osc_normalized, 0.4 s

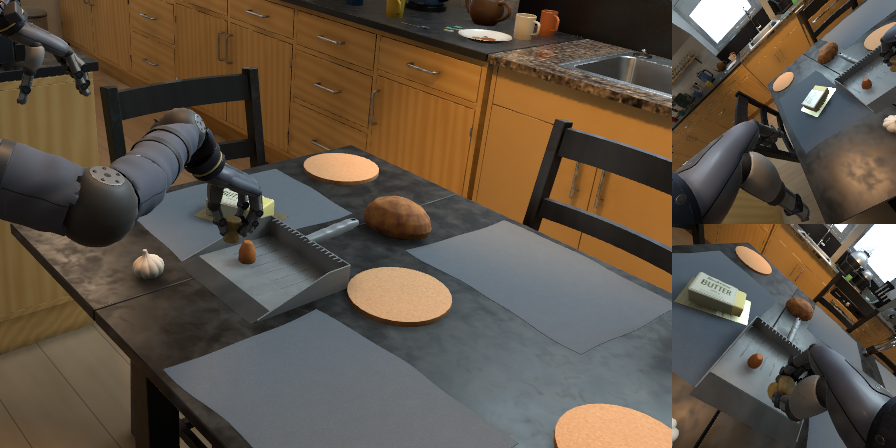R 668 -150 115, -1 0 -100, 100 -1 -1, 12, tips 15 33 124, 21 60 126, 4 60 125, -12 55 121, -27 57 109. L 515 209 278, 0 0 -100, -100 0 0, 96, tips 15 12 123, 21 -106 124, 4 -106 125, -13 -107 122, -28 -104 102. Camera 2 -1148 711, 61 66 -44, 76 -65 7

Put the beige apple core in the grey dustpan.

[0.366, -0.044, -0.285, 0.006, -0.006, -0.027, 1.00, 0.000, 0.000, 0.000, 0.000, 0.000, 0.000, 0.000, 0.000, 0.000, 0.000, 0.000, 0.000, 0.000, 0.000, 0.000, 0.000, 0.002, 0.000, 0.000, 0.000, 0.000, -1.00, 0.000, 0.000, 0.000, 0.000, 0.000, 0.000, 0.000, 0.000, 0.000, 0.000, 0.000, 0.000, 0.000, 0.000, 0.000]
